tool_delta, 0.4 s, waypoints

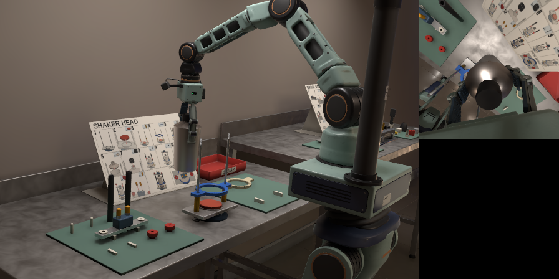R -52 376 1701, 0 100 0, -35 0 94, 89. Base. Camera 619, 1 22 98, 100 -7 0

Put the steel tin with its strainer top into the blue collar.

R446405497501500500480 B500500500
